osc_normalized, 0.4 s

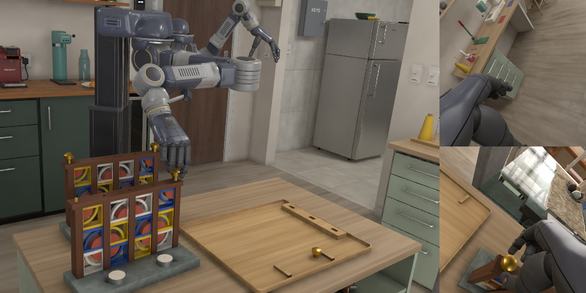R 228 -548 231, 1 0 -100, 70 -71 0, 16, tips 14 26 124, 18 70 125, 7 44 77, -10 40 68, -21 39 61. L 430 383 444, 0 0 -100, -100 0 0, 96, tips 15 12 123, 21 -106 124, 4 -106 125, -13 -107 122, -28 -104 102. Base. Camera 402 -1561 604, -6 96 -28, 99 9 7

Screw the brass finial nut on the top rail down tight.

[0.000, 0.000, 0.000, 0.000, 0.000, 0.000, 1.00, -0.034, 0.077, -0.006, 0.035, -0.074, -0.006, 0.000, 0.000, 0.000, 0.000, 0.000, 0.000, 0.000, 0.000, 0.000, 0.000, 0.000, 0.000, 0.000, 0.000, 0.000, -1.00, 0.000, 0.000, 0.000, 0.000, 0.000, 0.000, 0.000, 0.000, 0.000, 0.000, 0.000, 0.000, 0.000, 0.000, 0.000, 0.000, 0.000, 0.000]
